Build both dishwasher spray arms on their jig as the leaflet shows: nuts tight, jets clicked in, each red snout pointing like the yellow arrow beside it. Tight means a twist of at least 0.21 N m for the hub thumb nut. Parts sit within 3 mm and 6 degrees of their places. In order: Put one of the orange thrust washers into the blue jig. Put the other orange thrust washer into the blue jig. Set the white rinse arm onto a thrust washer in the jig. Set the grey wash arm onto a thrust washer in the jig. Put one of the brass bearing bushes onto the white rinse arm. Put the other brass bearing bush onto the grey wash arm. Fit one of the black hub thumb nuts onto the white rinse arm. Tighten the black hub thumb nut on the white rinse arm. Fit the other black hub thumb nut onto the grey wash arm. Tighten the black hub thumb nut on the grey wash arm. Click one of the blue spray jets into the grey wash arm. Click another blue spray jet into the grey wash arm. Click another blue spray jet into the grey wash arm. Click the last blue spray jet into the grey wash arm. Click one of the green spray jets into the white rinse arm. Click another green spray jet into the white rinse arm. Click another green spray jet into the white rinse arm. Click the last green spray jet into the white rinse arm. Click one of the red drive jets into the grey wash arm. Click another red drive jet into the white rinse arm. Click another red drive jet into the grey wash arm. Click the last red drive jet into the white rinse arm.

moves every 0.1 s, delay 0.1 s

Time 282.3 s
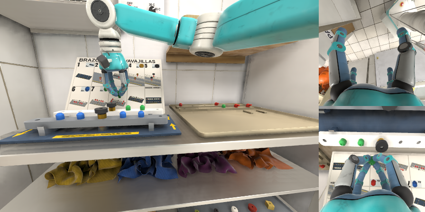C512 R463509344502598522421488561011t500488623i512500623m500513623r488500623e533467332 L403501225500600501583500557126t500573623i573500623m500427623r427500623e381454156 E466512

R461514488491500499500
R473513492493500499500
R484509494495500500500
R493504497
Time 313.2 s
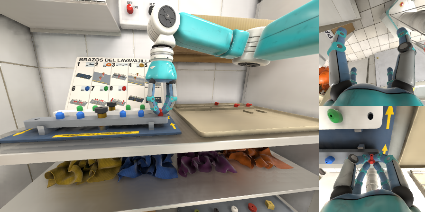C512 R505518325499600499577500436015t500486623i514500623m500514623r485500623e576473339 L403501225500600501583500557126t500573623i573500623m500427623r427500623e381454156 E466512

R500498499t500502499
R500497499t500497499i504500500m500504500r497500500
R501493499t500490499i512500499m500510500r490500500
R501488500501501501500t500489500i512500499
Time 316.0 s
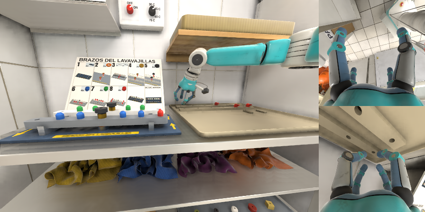C512 R536522392483587546402480501035t500475623i525500623m500524623r476500623e606477328 L403501225500600501583500557126t500573623i573500623m500427623r427500623e381454156 E466512

R534498518490523514500
R543497512491517511500
R550496504492511507500
R553496498493506503500
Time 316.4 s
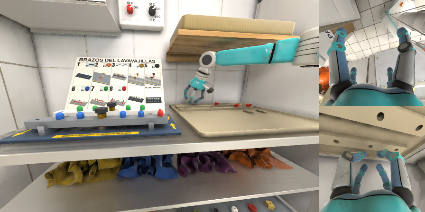C512 R555522398479590538414465537035t500475623i525500623m500524623r476500623e613475323 L403501225500600501582500557126t500573623i573500623m500427623r427500623e381454156 E466512

R553495497491504500500
R553496497488504496500
R547498501483506492500
R539499505479509490500
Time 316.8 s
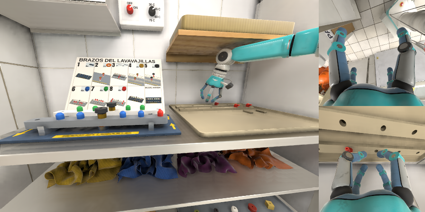C512 R577521398486597522416477550035t500475623i525500623m500524623r476500623e616472321 L403501225500600501583500557126t500573623i573500623m500427623r427500623e381454156 E466512

R525501506481509490500
R514501506485508490500
R506499503492505493500
R501498501
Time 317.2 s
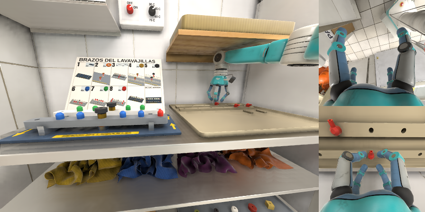C512 R585522399500600500421499561035t500475623i525500623m500524623r476500623e604475329 L403501225500600501582500557126t500573623i573500623m500427623r427500623e381454156 E466512

hold
R500498499500500500500
R500499500
R500504500
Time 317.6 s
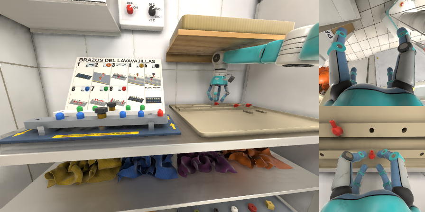C512 R585522400500600500421500562035t500475623i525500623m500524623r476500623e603476330 L403501225500600501583500557126t500573623i573500623m500427623r427500623e381454156 E466512

R500509500
R500511500
R500510500
R500506499
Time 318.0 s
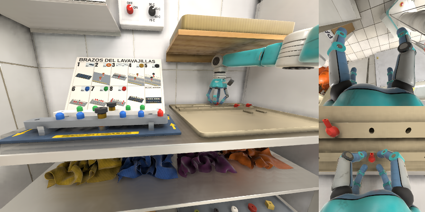C512 R585527400500600500421500562035t500475623i525500623m500524623r476500623e604478330 L403501225500600501583500556126t500573623i573500623m500427623r427500623e381454156 E466512

hold
hold
Rt500504500i495500500m500495500r503500500
Rt500505500r504500500
Rt500505500i494500500m500494500
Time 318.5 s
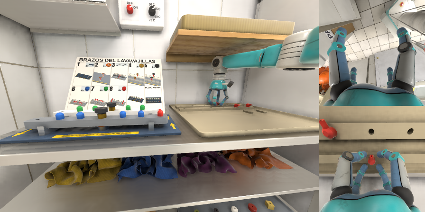C512 R585527400500600500421500562034t500476623i524500623m500523623r476500623e604478329 L403501225500600501583500557126t500573623i573500623m500427623r427500623e381454156 E466512

Rt500505500i494500500m500494500r504500500
Rt500505500i494500500m500494500r504500500
Rt500505500i494500500m500494500r504500501
Rt500505500i494500499m500494499r504500500
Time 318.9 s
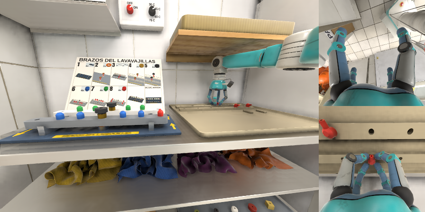C512 R585527400500600500421500562019t500484623i516500624m500516624r481500623e604478330 L403501225500600501583500557126t500573623i573500623m500427623r427500623e381454156 E466512

Rt500505500i494500500m500494500r505500500
Rt500500499i499500500m500499500r506500500
Rt500500499m500499499r505500500
Rt500502499i497500499m500497499r502500500
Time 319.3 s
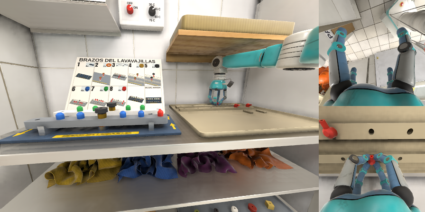C512 R585527400500600500421500562014t500485624i513500624m500513624r486500624e604478330 L403501225500600501583500557126t500573623i573500623m500427623r427500623e381454156 E466512

Rt500508497i489500495m500489495r507500496
Rt500513494i482500490m500482490r514500491
Rt500513494i480500489m500480489r517500490
Ri481500489
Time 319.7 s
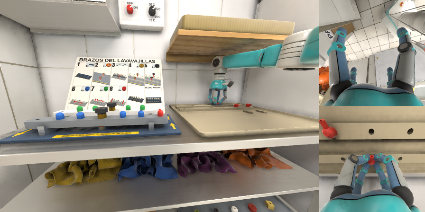C512 R585527400500600500421500562011t500487623i512500623m500512624r487500623e604478329 L403501225500600501583500557126t500573623i573500623m500427623r427500623e381454156 E466512

R500499500t500512493
Rt500513493i481500489m500481489
Ri480500488m500480488r517500490
Rt500514492i479500487m500479487r518500489
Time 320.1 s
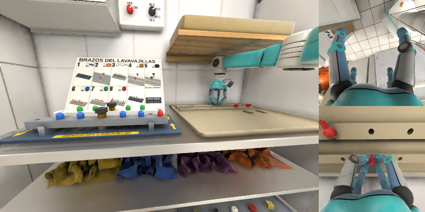C512 R585527400500600500421500562011t500487623i512500623m500512624r488500623e604478330 L403501225500600501583500557126t500573623i573500623m500427623r427500623e381454156 E466512

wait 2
R500493500
R500489500502499501500e504492498
R498490500509495504500
R494493500517491507500
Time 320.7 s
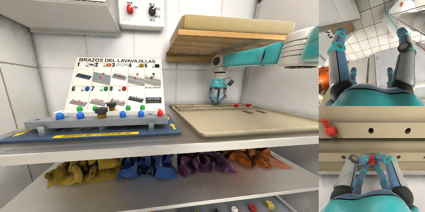C512 R585525400499600503420497560011t500487623i512500623m500512624r488500623e604477329 L403501225500600501582500557126t500573623i573500623m500427623r427500623e381454156 E466512

R484495500522485507500
R472494500524479505500
R462494499521474501500
R458495497519472497500
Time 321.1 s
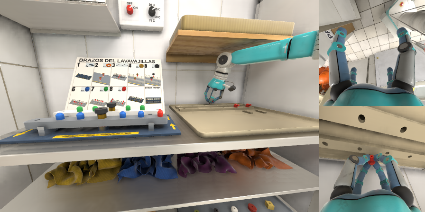C512 R573523401484592535407474527011t500487623i512500623m500512624r488500623e617472319 L403501225500600501583500557126t500573623i573500623m500427623r427500623e381454156 E466512

R459496493517471492500
R461497487515471489500
R465497480512471486500
R470498474511471483500
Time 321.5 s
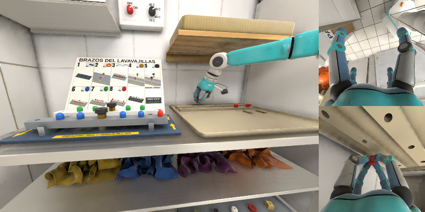C512 R557523397479586546402485484011t500487623i512500623m500512624r488500623e618472319 L403501225500600501583500557126t500573623i573500623m500427623r427500623e381454156 E466512

R475498467509472481500
R478498463508472480500
R480497462506472480500
R480496461505472479500
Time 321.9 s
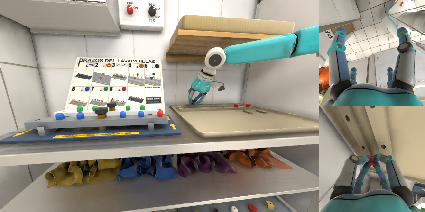C512 R545522381484585549423520440011t500487623i512500623m500512624r488500623e617471319 L403501225500600501583500557126t500573623i573500623m500427623r427500623e381454156 E466512

R479495463503472479500
R478493465502472479500
R476492468501472479500e479504516
R474491471499471480500
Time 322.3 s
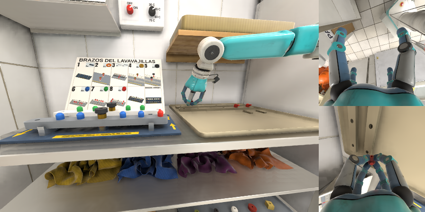C512 R535520365491588547465542416011t500487623i512500623m500512624r488500623e611472324 L403501225500600501583500556126t500573623i573500623m500427623r427500623e381454156 E466512

R471489475496471480500
R470489478495471481500
R469488481493471483500
R468488483490470484500m501479487
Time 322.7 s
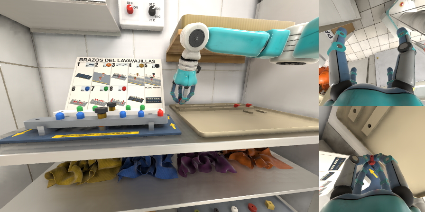C512 R524516356496592540510540409011t500487623i512500623m500512624r488500623e600474331 L403501225500600501582500557126t500573623i573500623m500427623r427500623e381454156 E466512

R467489485488470486500m501479487
R468491487487470489500m501479487
R470494487485471493500i479500488m501479487
R473498488483473495500m501479487e472494505
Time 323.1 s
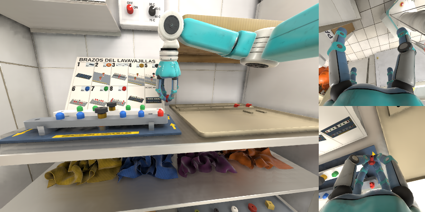C512 R510513350501598521556517419011t500487623i512500623m500512624r488500623e583474337 L403501225500600501583500557126t500573623i573500623m500427623r427500623e381454156 E466512

R479500490485478498500m501479487e479494503
R486500493489485501500m501479487e489499501
R494501495494492501500m502479487e495503501 Le500498500
R499499498498498501500m502479487
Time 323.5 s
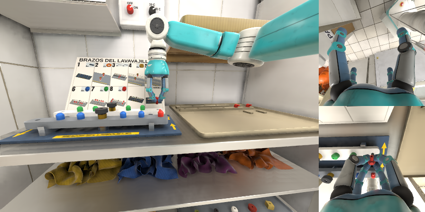C512 R502514345500600501577500437011t500487623i512500624m500512624r488500623e573475339 L403502226500600501582500557126t500573623i573500623m500427623r427500623e381455156 E466512

Rm502479487
Rm502479487
Rm502479487
Rm502479487
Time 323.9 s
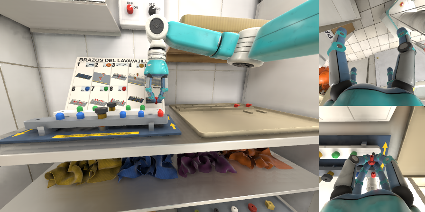C512 R502514345500600500578500437011t500487623i512500624m500512624r488500623e573474339 L403501225500600501583500556126t500573623i573500623m500427623r427500623e381454156 E466512

R501501500m502479487
R502505501500499500500i479500487m502479487
R503507501m502479487
R503508500499499500500m502479487
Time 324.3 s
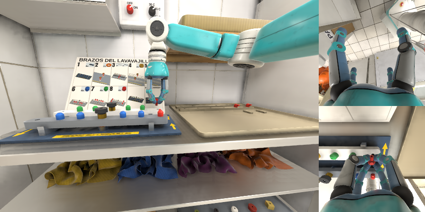C512 R502516346500600500578500438011t500487623i512500623m500512624r488500623e574475339 L403501225500600501583500557126t500573623i573500623m500427623r427500623e381454156 E466512

R503507500m502479487
R502506500m502479487
R500504499m502479487
Rm502479487
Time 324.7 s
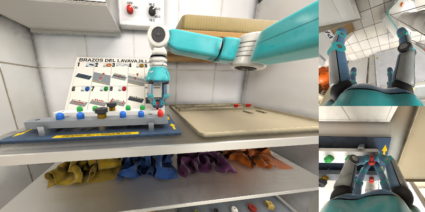C512 R503519346500600499579500438011t500487623i512500623m500512624r488500623e574477339 L403501225500600501582500557126t500573623i573500623m500427623r427500623e381454156 E466512

R500500500m502479487
Rm502479487
Rm502479487
R500500500m502479487
R500504500m502479487
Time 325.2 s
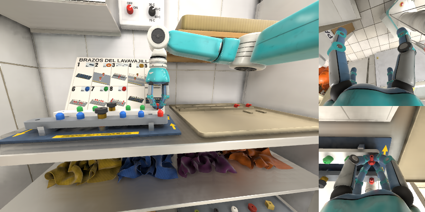C512 R503520346500600499579499438011t500487623i512500623m500512624r488500623e574477339 L403501225500600501583500557126t500573623i573500623m500427623r427500623e381454156 E466512

R501505500m502479487
R500504500m502479487
R500502500t500507496i489500494m501489494r510500495
R500500500t500501500i500500501m500500501r501500500
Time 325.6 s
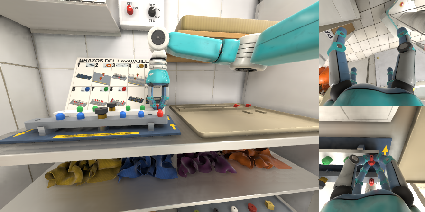C512 R503521346500600499579500438011t500487623i511500623m500511623r487500623e574477339 L403501225500600501583500557126t500573623i573500623m500427623r427500623e381454156 E466512

R500498500t500499500i502500500m500502500r499500500
R500496500t500499500r499500500
R501495500
R501494500
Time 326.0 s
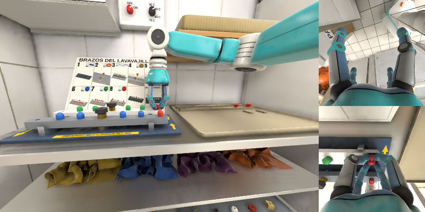C512 R503520345500600499579499438016t500485624i514500624m500514624r485500623e574477339 L403501225500600501583500556126t500573623i573500623m500427623r427500623e381454156 E466512

R500494500t500500499r501500499
Rm500499500
Rt500501499
R501498499
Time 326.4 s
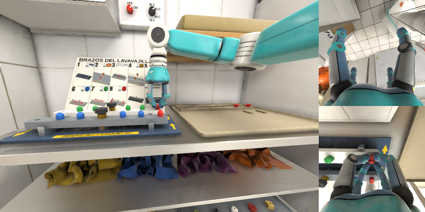C512 R503519346500600499579500438016t500485623i514500623m500514624r485500623e574477339 L403501225500600501583500557126t500573623i573500623m500427623r427500623e381454156 E466512

Rm500498499
hold
R500496499t500491500i509500500m500509499r491500500
R500493499t500487500i511500500m500513499r490500500
R500490500t500491500i509500500m500511500
R501489500t500497500m500505500
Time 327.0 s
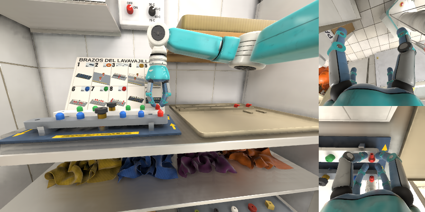C512 R503517346500600499579500438033t500476623i521500623m500522623r478500623e574476339 L403501225500600501583500557126t500573623i573500623m500427623r427500623e381454156 E466512

R501491499t500501500
R501494499
hold
hold
